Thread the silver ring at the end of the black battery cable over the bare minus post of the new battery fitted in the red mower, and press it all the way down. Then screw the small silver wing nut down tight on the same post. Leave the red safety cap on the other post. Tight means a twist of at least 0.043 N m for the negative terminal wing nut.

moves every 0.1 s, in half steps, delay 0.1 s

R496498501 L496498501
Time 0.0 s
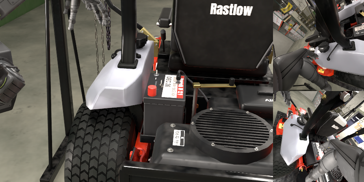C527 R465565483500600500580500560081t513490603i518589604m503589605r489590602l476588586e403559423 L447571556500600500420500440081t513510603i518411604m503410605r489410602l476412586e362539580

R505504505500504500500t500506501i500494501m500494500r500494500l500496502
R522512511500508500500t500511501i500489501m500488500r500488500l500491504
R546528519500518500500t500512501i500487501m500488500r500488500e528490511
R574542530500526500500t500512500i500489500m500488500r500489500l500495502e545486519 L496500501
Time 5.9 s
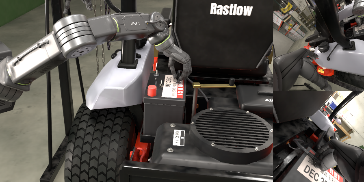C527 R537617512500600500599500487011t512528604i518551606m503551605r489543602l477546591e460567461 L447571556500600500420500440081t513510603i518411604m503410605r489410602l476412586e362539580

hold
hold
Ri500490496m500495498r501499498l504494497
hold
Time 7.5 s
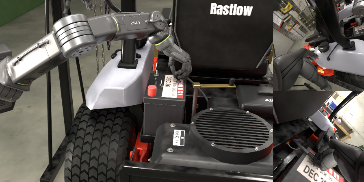C527 R537616512500600500599500487010t512528604i517551606m503551605r490540598l485529581e459566461 L447571556500600500420500440081t513510603i518411604m503410605r489410602l476412586e362539580

hold
R488490503
R494494502500502500500
R496496501
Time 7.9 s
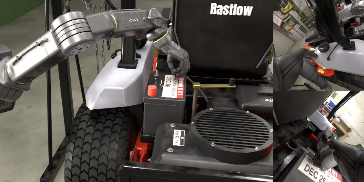C527 R535614512501600500599499483010t512528604i517551606m503551605r490540598l485529581e459565461 L447571556500600500420500440081t513510603i518411604m503410605r489410602l476412586e362539580

hold
hold
R489496507502502501500
R485494512505504505500
R479492520508508506500
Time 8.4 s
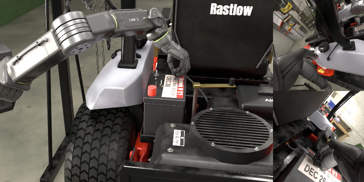C527 R535614513500600500599500483010t512528604i517551606m503551605r490540598l485529581e459565462 L447571556500600500420500440081t513510603i518411604m503410605r489410602l476412586e362539580

R476492525511510509500
R473492530513510511500
R471490531516510514500
R471490531519508516500
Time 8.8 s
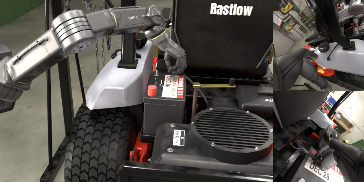C527 R532614516496600506597506478010t513528604i517551606m503551605r490540598l485529581e459564463 L447571556500600500420500440081t513510603i518411604m503410605r489410602l476412586e362539580

R470492529519508516500
R470492529520506513500
R470492527517506510500
R471494524514504507500
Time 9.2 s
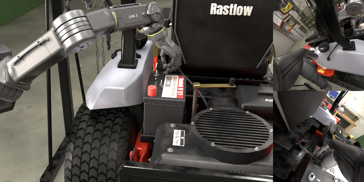C527 R528613521488598516596516475010t514528604i517552606m503550605r490540598l485529581e459564464 L447571556500600500420500440081t513510603i518411604m503410605r489410602l476412586e362539580

R475494521511506503500
R477494521508506500500
R480496518506506498500
R485496512
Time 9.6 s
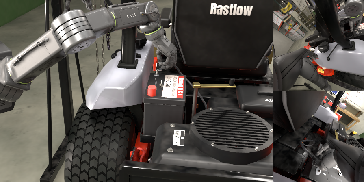C527 R524612525486596523594520473010t514528604i516552606m503550604r490540598l485529581e458564463 L447571556500600500420500440081t513510603i518411604m503410605r489410602l476412586e362539580

hold
hold
hold
R494500502
R493502504
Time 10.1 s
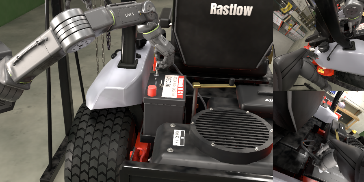C527 R523612527487596524594520472010t515528604i516552606m503550604r490540597l485529581e458563463 L447571556500600500420500440081t513510603i518411604m503410605r489410602l476412586e362539580

hold
hold
hold
hold
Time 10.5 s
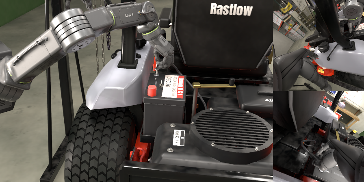C527 R523613527487596524594520472010t515528604i516552606m503550604r490540597l485529581e458563463 L447571556500600500420500440081t513510603i518411604m503410605r489410602l476412586e362539580

R496500499
R496504499
R496508501
R496508501
R496506501
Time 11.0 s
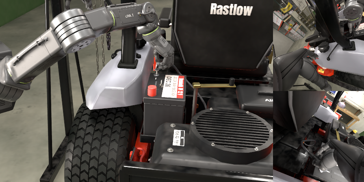C527 R523613527487596525594520472010t515528604i516552606m503550604r490540597l485529581e458564463 L447571556500600500420500440081t513510603i518411604m503410605r489410602l476412586e362539580

hold
R496498499500500500500
hold
hold
hold
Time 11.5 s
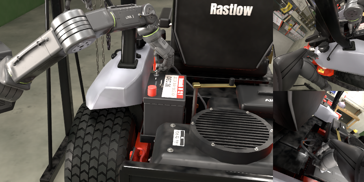C527 R523614527487596524594520472010t515528604i516552606m503550604r490540597l485529581e458564463 L447571556500600500420500440081t513510603i518411604m503410605r489410602l476412586e362539580

R494498502501500498500
R494498502503502495500
R494498500506502490500
R493498498509502487500
R493500498510502483500
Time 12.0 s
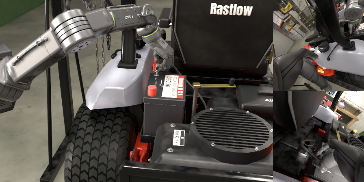C527 R523614527489596526594519471010t515528604i516552606m503550604r490540597l485529581e458564462 L447571556500600500420500440081t513510603i518411604m503410605r489410602l476412586e362539580

R493500498510504483500
R493500498510504483500
R491498498510502485500
R492500500509502487500
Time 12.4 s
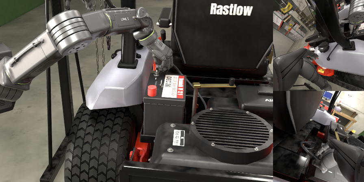C527 R523615527497595530595512470010t515528604i516552606m503550604r490540597l485529581e456563459 L447571556500600500420500440081t513510603i518411604m503410605r489410602l476412586e362539580

R492498500508502490500r500500501l502495495
R494498500
hold
Ri500492497r500501502l501498497
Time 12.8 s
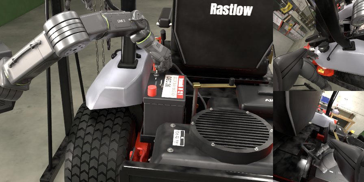C527 R523615527504594535595507469010t515528604i516552606m503549604r490539597l486526577e455563456 L447571556500600500420500440081t513510603i518411604m503410605r489410602l476412586e362539580

Rr500502502
Ri500491497r500503502
hold
hold
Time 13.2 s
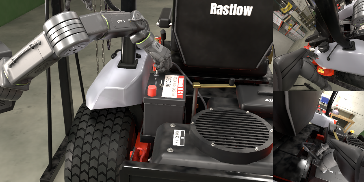C527 R523615527505594535595507469010t515530604i516554606m503550605r491540598l487524574e455564456 L447571556500600500420500440081t513510603i518411604m503410605r489410602l476412586e362539580

R496500501
R496504501
R496506501
R496508501r500500499l500500498
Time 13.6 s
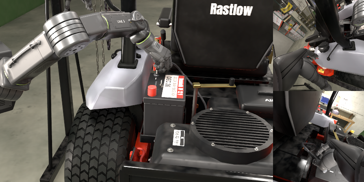C527 R523615527505594535595507469010t515530604i516554606m503551605r491540598l487524574e455564456 L447571556500600500420500440081t513510603i518411604m503410605r489410602l476412586e362539580

R496510501
R496510501
R496508501i500491497r500502502l500500498
hold
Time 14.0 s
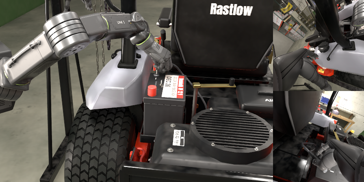C527 R523616527505594535595506469010t515530604i516554606m503550605r491539596l487524572e456564456 L447571556500600500420500440081t513510603i518411604m503410605r489410602l476412586e362539580

Rl500499498
Rl500499498
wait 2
R496502501
R496498501
R496494501
R496490501l500500498
R496490501
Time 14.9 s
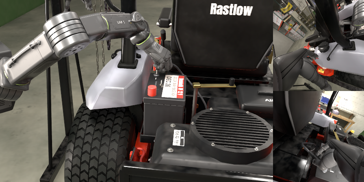C527 R523616527505594535595507469010t515530604i515554606m503550605r491539597l487522569e456564456 L447571556500600500420500440081t513510603i518411604m503410605r489410602l476412586e362540580

hold
Rr500501501l500500498
hold
Rl500500498
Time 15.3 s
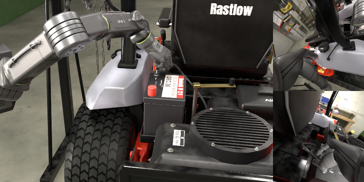C527 R523615527505594535595507469010t515530604i515554606m503551605r491539598l487522566e455564456 L447571556500600500420500440081t513510603i518411604m503410605r489410602l476412586e362539580

Rl500500498
hold
Rl500501498
hold
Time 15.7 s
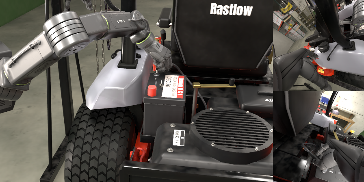C527 R523615527505594535595507469009t515531603i515554606m503551605r491539597l487523563e455564456 L447571556500600500420500440081t513510603i518411604m503410605r489410602l476412586e362539580

R496496501499500498500l500501498
R496494501501502496500l500500498
R496494499501504496500l500500498
R496492499502508493500l500500498
R496490499504510493500
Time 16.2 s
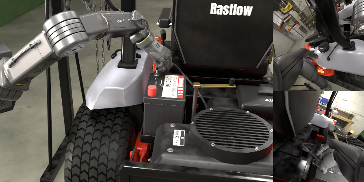C527 R523615527506593535595506469009t515531603i515554606m503551605r491539597l487523561e455563456 L447571556500600500420500440081t513510603i518411604m503410605r489410602l476412586e362539580

R496490499504510493500
R496494499
R496502499501504496500
R496506499
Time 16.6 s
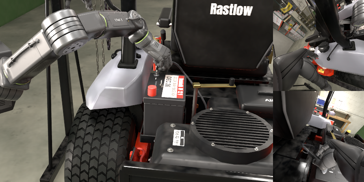C527 R523614526511592536593503464009t515531603i515554606m503551605r491539597l487523559e454562456 L447571556500600500420500440081t513510603i518411604m503410605r489410602l476412586e362539580

R496510501
R496510501500500500500
R496510501
R496510499l499501498
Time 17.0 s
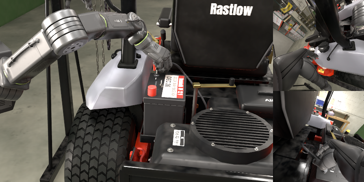C527 R523615526512592536593502463009t515531603i515554606m503551605r491539597l487523559e454562456 L447571556500600500420500440081t513510603i518411604m503410605r489410602l476412586e362539580

R496514501
R496516501
Rl500501498
Ri500492498
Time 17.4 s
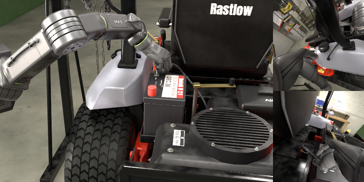C527 R523616526513592536593502463009t515531603i515554606m503551605r491539596l486524557e455563456 L446571556500600500420500440081t513510603i518411604m503410605r489410602l476412586e362539580

Rl500501498
Rl500501498
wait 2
R496510501
R496506501
R496502501
R496500501
R496496501l499501498
R496494501
R496494501l499501498
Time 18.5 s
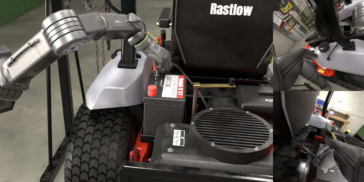C527 R523616526512593536593502463009t515531603i515555606m503551605r491538597l485526553e455563456 L447571556500600500420500440081t513510603i518411604m503410605r489410602l476412586e362540580

R496494501l499501498
hold
Rl500501498
Rl500501498
hold
Rt497499499i499505500m500505500r500508504l499501498
Rt496488501r501506502
Rt496486501m501504499r501507502l499501499
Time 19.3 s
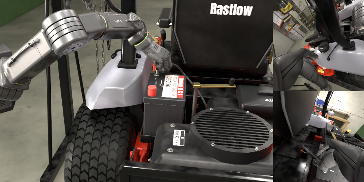C527 R523615526512592536593502463010t515531603i515555606m503551605r491539598l484529549e454562456 L447571556500600500420500440081t513510603i518411604m503410605r489410602l476412586e362539580

Rt498485501i499505500m501504499r501506502l500502499
Rt498490499i499506500m500505500r502507502l500502499
Rt499496499i500507500m499507501r502508503
Rt499500500m499507501r501508503l499501499
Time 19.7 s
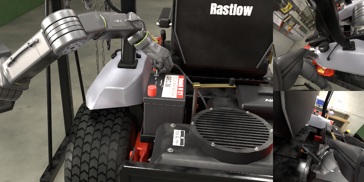C527 R523615526512592536593502463031t511516604i514561606m504558605r492545600l483530547e454562456 L446571556500600500420500440081t513510603i518411604m503410605r489410602l476412586e362539580

Rt500502500m500506500r499508503
Rr498508503
Rt500499500i501500500r498505500
Rt499498500i502501499r499504499
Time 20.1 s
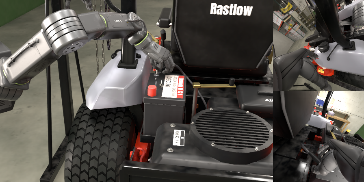C527 R523615526512592536593502463039t510515604i514567606m503566605r492554603l482532546e455562456 L447571556500600500420500440081t513510603i518411604m503410605r489410602l476412586e362540580

Ri503501499r499504499
Rt499498500i502501500m500501500r499506500
Ri502500500r499506500
Rr499506500
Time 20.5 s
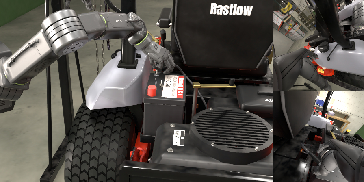C527 R523615526512592536593502463042t509513604i517568605m503567605r490559602l482532546e454562456 L447571556500600500420500440081t513510603i518411604m503410605r489410602l476412586e362539580

Rr500506500
Rr500505500
R496490499
R497476497
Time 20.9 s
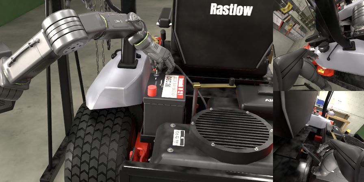C527 R523615526512592536593502463043t509512604i518567605m503568605r490567602l482532546e455562456 L447571556500600500420500440081t513510603i518411604m503410605r489410602l476412586e362539580

R498466494496496501500
R500462492491490506500
R502466491486484510500
R504470491481476513500
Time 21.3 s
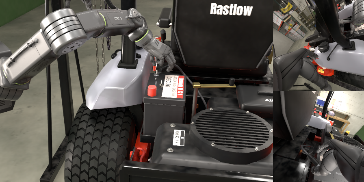C527 R523611525510593535594503465043t509512604i518567605m503568605r490568602l482532546e454562456 L447571556500600500420500440081t513510603i518411604m503410605r489410602l476412586e362539580

R504476493479476514500
R502482493481478513500
R499486496486484510500
hold
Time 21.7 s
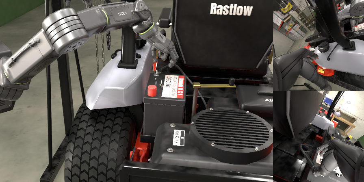C527 R524607524500597526597507476043t509512604i518567605m503568605r490568602l482532546e455562458 L447571556500600500420500440081t513510603i518411604m503410605r489410602l476412586e362539580

hold
hold
hold
hold
